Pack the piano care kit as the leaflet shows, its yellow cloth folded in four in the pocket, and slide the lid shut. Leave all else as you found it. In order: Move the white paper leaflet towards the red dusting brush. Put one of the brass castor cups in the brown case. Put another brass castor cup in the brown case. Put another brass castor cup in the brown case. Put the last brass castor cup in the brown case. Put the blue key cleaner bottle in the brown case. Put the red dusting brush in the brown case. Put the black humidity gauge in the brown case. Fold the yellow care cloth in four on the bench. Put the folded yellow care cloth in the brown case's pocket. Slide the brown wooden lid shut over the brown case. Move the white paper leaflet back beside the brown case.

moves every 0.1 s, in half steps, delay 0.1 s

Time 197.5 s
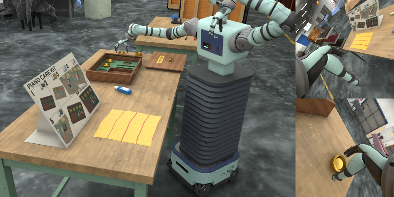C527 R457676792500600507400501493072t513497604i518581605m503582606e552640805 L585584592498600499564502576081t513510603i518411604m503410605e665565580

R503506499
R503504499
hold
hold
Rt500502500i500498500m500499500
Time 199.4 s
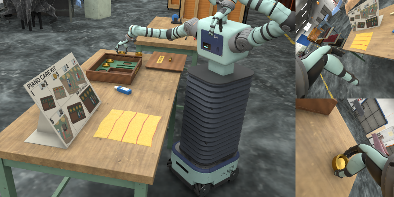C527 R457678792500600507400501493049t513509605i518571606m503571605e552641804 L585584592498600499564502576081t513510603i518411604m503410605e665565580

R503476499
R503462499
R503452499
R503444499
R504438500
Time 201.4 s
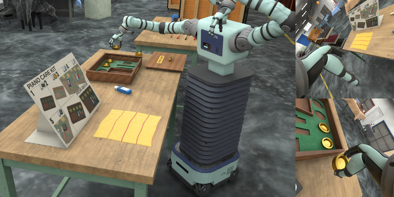C527 R449656757497600507411501455049t513508605i517570605m503570605e535628799 L585584592498600499564502577081t513510603i518411604m503410605e665565580

R489494443499482502500
R489494443500482500500
R491494442500482500500
R491494442499482502500
R490494441499482502500
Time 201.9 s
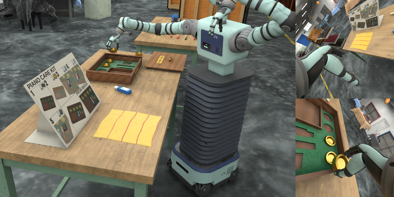C527 R446656741496600507420501440049t513508605i517570605m503570605e527629792 L585584592498600499564502577081t513510603i518411604m503410605e665565580

R490494441497480501500t500515498
R489494443497480501500
R489494443500482500500
R489494443500482500500
R489494443499482502500
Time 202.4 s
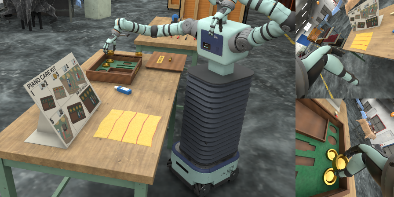C527 R442656724495600505432501427049t513508604i517570605m503570605e519631781 L585584592498600499564502577081t513510603i518411604m503410605e665565580

R489494443499482502500
R489494443499482502500
R489494443499482502500
R490496444500482500500
R490496444500482500500
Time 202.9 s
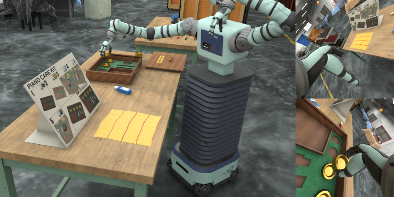C527 R439656709494600504446500416049t513508604i517570605m503570605e512632767 L585584592498600499564502577081t513510603i518411604m503410605e665565580

R491496446499482502500
R491498446499482502500
R492504453499486502500
R495510466501490503500
R497512480
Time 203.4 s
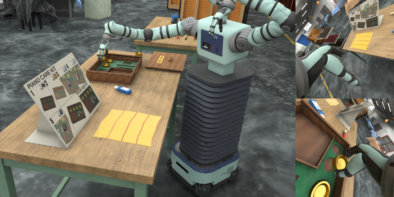C527 R436657695493600503460500408049t513508604i517570605m503570605e507631752 L585584591498600499564502576081t513510603i518411604m503410605e665565580

R500514491500498500500
R501508498
hold
R504496502499500502500
hold
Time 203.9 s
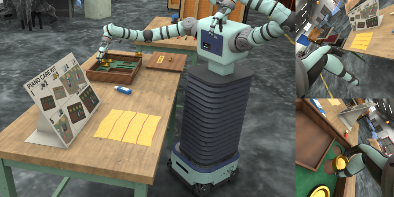C527 R435660693493600503461500408049t513508604i517570605m503570605e506632749 L585584592497600499564502576081t513510603i518411604m503410605e665565580

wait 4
R502496501
hold
hold
hold
R503500499
R502504501
R502506501
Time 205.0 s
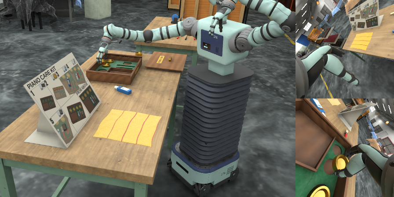C527 R435661693493600503461500408049t513508604i517570605m503570605e507632749 L585584592497600499564502576081t513510603i518411604m503410605e665565580

R503506499
R504508497
R503508499
R503508499
R504508502
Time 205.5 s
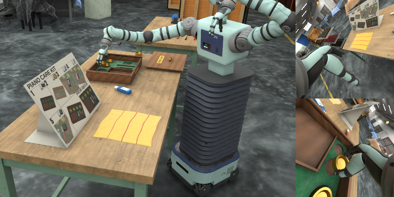C527 R435665692493600503461500408049t513508604i517570605m503570605e507634748 L585584591497600499564502576081t513510603i518411604m503410605e665565580

R504506502
R502506501
R502506501
R502506501
R502506501
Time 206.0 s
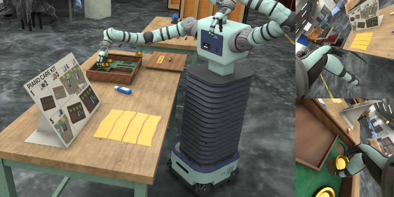C527 R435667693493600503461500408049t513508604i517570605m503570605e507635748 L585584592497600499564502576081t513510603i518411604m503410605e665565580

R502506501
R502506501
R504508502
R504508502
R502506501
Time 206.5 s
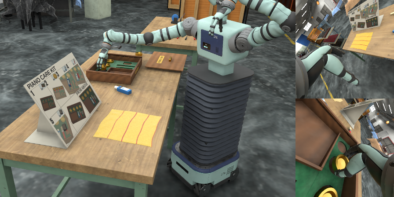C527 R435671693493600503461500408049t513508604i517570605m503570605e508637748 L585584592497600499564502576081t513510603i518411604m503410605e665565580

R502506501
R504508502
R504508500
R503506499
R503506499
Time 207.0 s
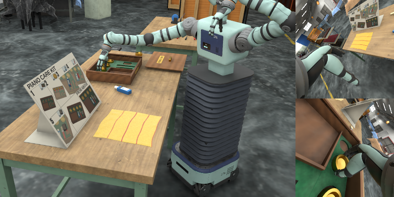C527 R435674693493600503461500408049t513508604i517570605m503570605e508638748 L585584592497600499564502576081t513510603i518411604m503410605e665565580

R503504499
R503502499
R502496501
hold
hold
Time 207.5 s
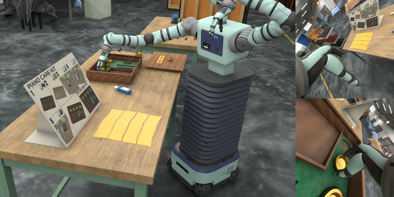C527 R435675693493600503461500408049t513508604i517570605m503570605e508638747 L586584592497600499564502576081t513510603i518411604m503410605e665565580

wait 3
Rt502514499i500492500m501496500
Rt501507500i500496500m500498500
Rt499500500i499500500m499500500
Rt499499500i500501500m500501500
Rt500499500i500502500m500502500
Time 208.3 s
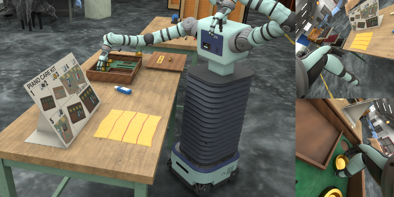C527 R435675693493600503461500408051t513507605i517571605m503571605e508638747 L585584592497600499564502576081t513510603i518411604m503410605e665565580

Rt500498500i500502500m500502500
Rt500497500i500504500m500503500
Rt500493500i500507500m500506500
Rt500495500
hold
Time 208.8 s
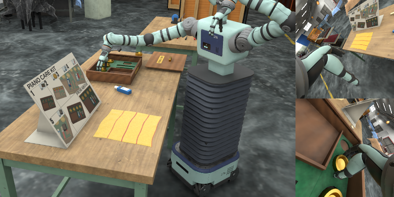C527 R435675693493600503461500408062t513502605i517577605m503576606e508638747 L585584591497600499564502576081t513510603i518411604m503410605e665565580

hold
hold
R503486499t500497500i500503500m501504500
R503472499
R504460500m500503500
R504450502
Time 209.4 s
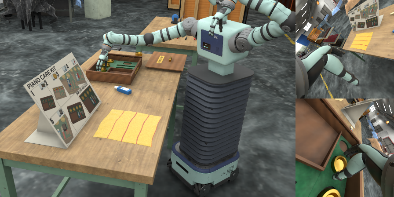C527 R435672692493600503461500408070t512498605i518581605m504581606e508637747 L585584591497600499564502576081t513510603i518411604m503410605e665565580

R504444502
R505442503
R508448511500504500500
R513460518498508499500
R520476531498514499500
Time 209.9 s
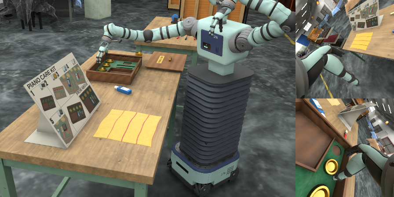C527 R436659693492600503460500408072t512497605i518582605m503582606e507632750 L585584591497600499564502576081t513510603i518411604m503410605e665565580

R525490539498518499500
R527496545496520498500
R528496546496520498500
R529496544497520496500
R529496544497520496500
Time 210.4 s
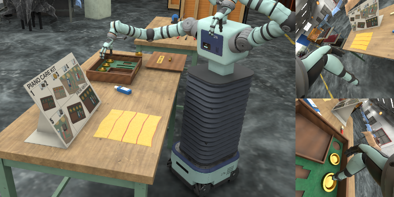C527 R441656703493600502445498416072t512497605i518582605m503582606e511634765 L585584592497600499564502576081t513510603i518411604m503410605e665565580

R528496546496520498500
R528496546496520498500
R527496545496522498500
R527496545499522497500
R528496546499520497500
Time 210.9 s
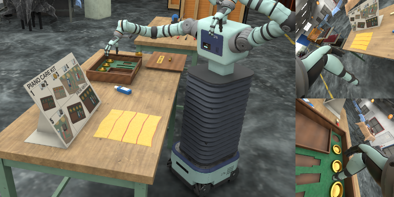C527 R448655715495600500429496429072t512497605i518582605m503582606e519632780 L585584592497600499564502576081t513510603i518411604m503410605e665565580

R530496547496520498500
R530496547496520498500e534492540
R528496546499520497500
R529498544499520497500
R531500545498520499500
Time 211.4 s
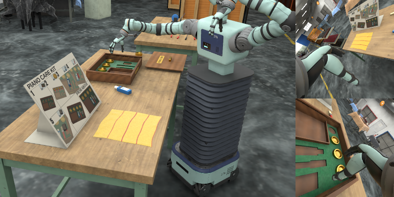C527 R455655728496600498417496445072t512497605i518582605m503582606e528629793 L585584592497600499564502576081t513510603i518411604m503410605e665564580

R529498544498520499500
R528496543498520499500
R529494544497522496500
R529494544497522496500
R529496544498520499500e535508520
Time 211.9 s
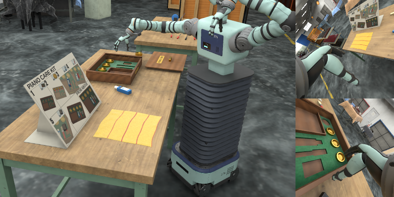C527 R463655740497600496407496462072t512497605i518582605m503582606e539627802 L585584592498600499564502576081t513510603i518411604m503410605e665564580

R528498546498520499500e536512518
R528496546499520497500e536508518
R527496545499522497500
R528496543498522499500
R529496544498520499500
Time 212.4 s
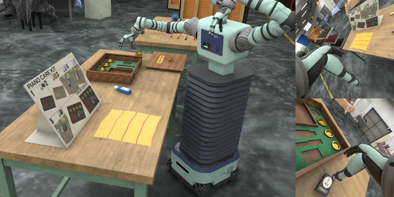C527 R469655753497600494402496482072t512497605i518582605m503582606e549629808 L585584592497600499564502576081t513510603i518411604m503410605e665564580

R529496544498520499500
R529498544499520497500
R529498544497522496500
R530498542496522498500
R531500545498520499500
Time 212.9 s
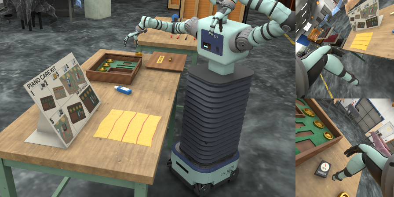C527 R476654765497600492400497502072t512497605i518582605m503582606e560631812 L585584592498600499564502576081t513510603i518411604m503410605e665564580

R530500547499520497500
R528496546498520499500
R528494543498520499500
R528496543498522499500
R527500545498520499500e532506503
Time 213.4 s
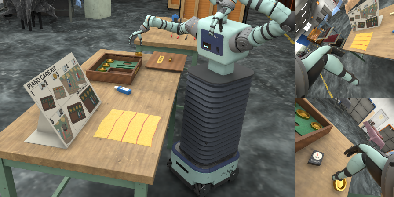C527 R484654778496599490402498521072t512497605i518582605m503582606e571632814 L585584592498600499564502576081t513510603i518411604m503410605e665564580

R525508544499516497500e531514500
R522516540499512497500
R519526539500508500500
R516538535
R510542525500500500500
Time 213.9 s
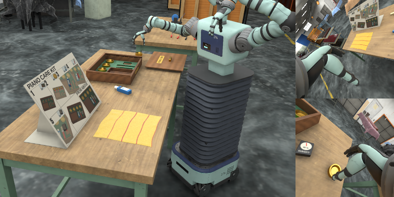C527 R489659790496599489406500535072t512497605i518582605m503582606e581636814 L585584592498600499564502577081t513510603i518411604m503410605e665565580

R504540513
R502532505
R499522502
R500510500
hold
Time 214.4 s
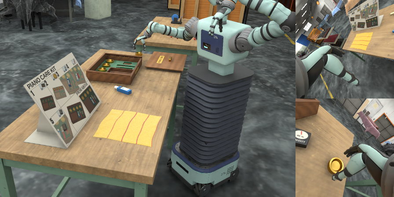C527 R490669793496599489406500535072t512497605i518582605m503582606e584643811 L585584592498600499564502576081t513510603i518411604m503410605e665565580

hold
R502498501
R500500500
R500504500
R500506500
R502508501
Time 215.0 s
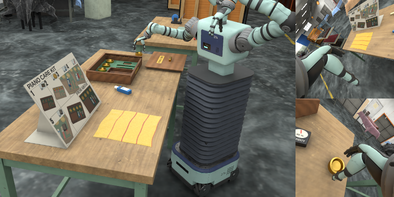C527 R489671793496599489406500535072t512497605i518582605m503582606e584644810 L585584592497600499564502576081t513510603i518411604m503410605e665565580

R502508501
R501508498
R501508498
R501508498
R501508498
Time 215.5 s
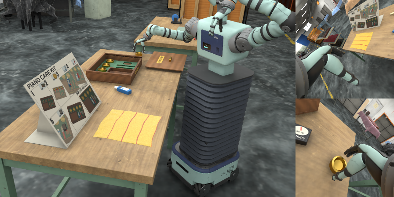C527 R489674793496599489406500535072t512497605i518582605m503582606e585646809 L585584592497600499564502576081t513510603i518411604m503410605e665565580

R503506499
R502506501
R502508501
R502508501
R500504500
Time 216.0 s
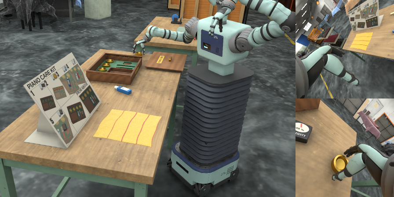C527 R489677793496599489406500535072t512497605i518582605m503582606e585647808 L585584592497600499564502576081t513510603i518411604m503410605e665565580

hold
hold
Rt500501500i500499500m500499500
Rt500505500i500495500m500496500
hold
Rt500504500i500496500m500495500
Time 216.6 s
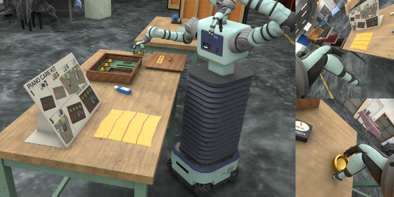C527 R489678793496599489406500535066t513500605i517578605m503579605e585648808 L585584592497600499564502576081t513510603i518411604m503410605e665565580

Rt500504500i500495500m500495500
Rt500504500i500495500m500495500
Rt500504500i500495500m500495500
Rt500504500i500495500m500495500
Rt500504500i500495500m500495500
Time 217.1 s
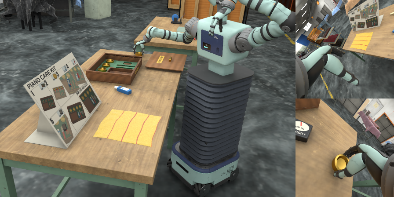C527 R489678793496599489406500535053t513506605i517571605m503572606e585648808 L585584592497600499564502576081t513510603i518411604m503410605e665565580

Rt500499500i501500500m500495500
Rt500503500i500499500m500499500
Rt500509500i500495500m500499500
Rt501515499i500492499m500497499
Rt501515499i500492499m500496499
Rt501515499i500490499m500494499
hold
Ri499490499
hold
R504490500
R504480500
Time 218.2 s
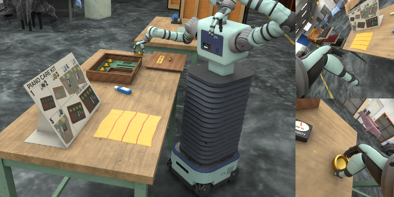C527 R489678793496599489406500535049t513507605i518569605m503569605e585648808 L585584592498600499564502576081t513510603i518411604m503410605e665565580

R503466499e493488505
R501456498
R498450495500502500500
R494448490500504500500
R483452480500506500500
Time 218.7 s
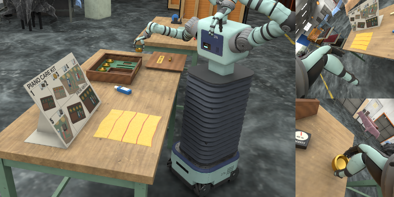C527 R488666792496599489407500536049t513507605i518569605m503569605e582642811 L585584592497600499564502576081t513510603i518411604m503410605e665565580

R474460471498508499500
R468466466498510499500
R465466462500510500500
R468466461500510500500
R468466461500510500500
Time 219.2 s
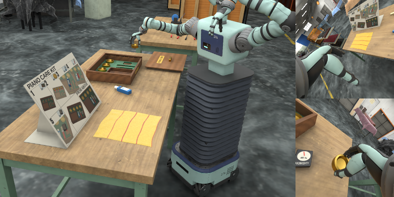C527 R480658784496599489410501544049t513507605i518569605m503569605e570634813 L585584592498600499564502576081t513510603i518411604m503410605e665565580

R468466461499510502500
R466466460501510503500e440464490
R464466460500510500500e439460487
R465466462500510500500
R468468466499510502500
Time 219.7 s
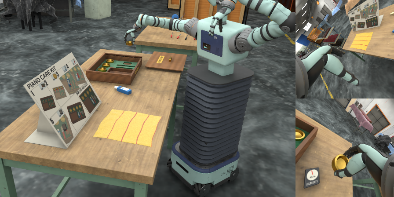C527 R469650773495599490415501553049t513507605i518569605m503569605e553623811 L585584592498600499564502577081t513510603i518411604m503410605e665565580

R473472469499508502500t500515498m501495499
R480476474500506500500
R485480481500504500500
R493486487
R500492496499502502500
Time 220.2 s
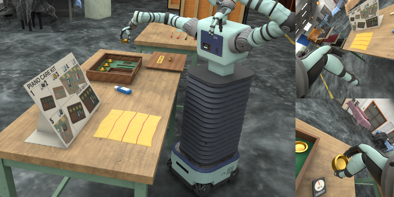C527 R463645766494599490418501558049t512507604i518569605m503569605e543612807 L585584592497600499564502576081t513510603i518411604m503410605e665565580

hold
hold
B501501500
B506506500
B515515500
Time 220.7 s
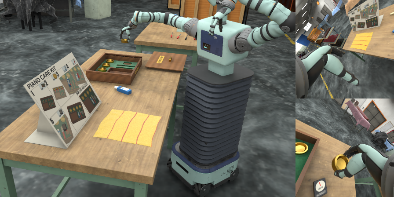C527 R462645765494599490419501558049t512507604i518569605m504569605e542611806 L585584592497600499564502576081t513510603i518411604m503410605e665565580

B523524500
B531531499
R499494488503500499500 B537537499
B541542500
B543544500
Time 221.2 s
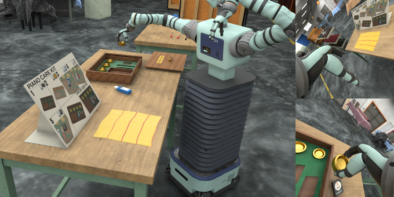C527 R458644743494599490419501559049t512507604i518569605m504569605e538610787 L581584569497600499564502576081t513510603i518411604m503410605e661566560

B543544499
B541542499
B537538500
B531532500
B524524500
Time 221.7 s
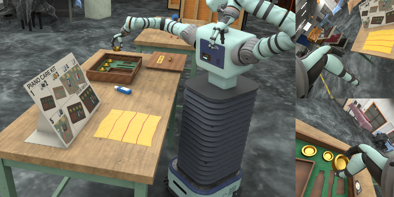C527 R452645711494599491419501559049t512507604i518569605m504569605e533611755 L575584537497600500565502576081t513510603i518411604m503410605e655565528

B515515500
B506506500
hold
hold
hold
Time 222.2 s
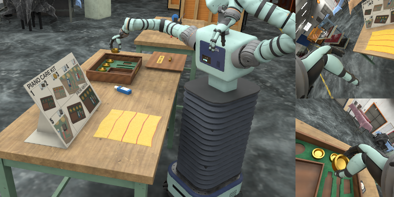C527 R451645705494599490419501559049t512507604i518569605m504569605e531611745 L574584531497600499565502576081t513510603i518411604m503410605e653565518

hold
hold
hold
hold
hold
